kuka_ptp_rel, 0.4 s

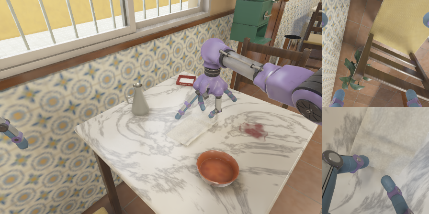R joints 38 36 44 61 -107 34, 606 -654 788, 0 0 -100, 91 -41 0, 38, tips 0 -29 179, 146 0 158, 0 29 179, -146 0 157. L joints 76 -15 19 30 -114 114, 799 75 997, 6 5 -100, -47 -88 -7, 195, tips 0 110 179, 110 0 179, 0 -110 179, -110 0 179. Camera 269 5 1326, 56 -60 -58, -74 -67 -3

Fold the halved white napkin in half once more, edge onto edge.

R: PTP_REL {A1 3.18, A2 -0.20, A3 -5.76, A4 -2.38, A5 2.83, A6 -11.11}
R: GRIP(38.2)
L: PTP_REL {A1 0.13, A2 0.01, A3 -0.25, A4 -0.05, A5 0.18, A6 -0.08}
